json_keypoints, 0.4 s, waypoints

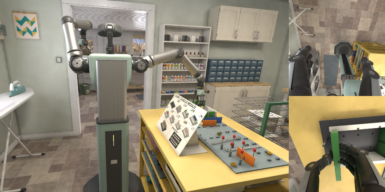R 115 -838 935, -4 -1 -100, -100 1 3, 7, tips 0 -13 145, 23 12 146, 0 12 146, -23 12 146. L 510 228 1362, 0 0 -100, 0 -100 0, 126, tips 0 76 145, 23 -74 147, 0 -74 147, -23 -74 147. Base. Camera -1301 58 1432, 94 -23 -26, -23 -97 3
{"right": {"points": [118.8, -837.0, 1055.4, 128.1, -838.1, 935.0, 101.0, -837.8, 936.0], "thumb": [0.0, -13.3, 145.0], "index": [23.0, 12.1, 146.0], "middle": [0.0, 11.5, 146.3], "ring": [-23.0, 12.1, 146.0]}, "left": {"points": [510.0, 227.6, 1482.3, 510.0, 154.8, 1362.1, 510.0, 300.9, 1362.4], "thumb": [0.0, 75.7, 144.9], "index": [23.0, -74.1, 146.5], "middle": [0.0, -74.1, 146.5], "ring": [-23.0, -74.1, 146.5]}, "base": [0.0, 0.0, 0.000]}

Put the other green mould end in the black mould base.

{"right": {"points": [117.9, -835.8, 1040.5, 123.7, -836.8, 920.3, 103.7, -836.6, 921.0], "thumb": [0.0, -3.9, 141.0], "index": [23.0, 7.9, 144.6], "middle": [0.0, 1.8, 142.3], "ring": [-23.0, 7.9, 144.6]}, "left": {"points": [509.1, 227.9, 1482.6, 509.2, 155.0, 1362.6, 509.2, 301.1, 1362.7]}}
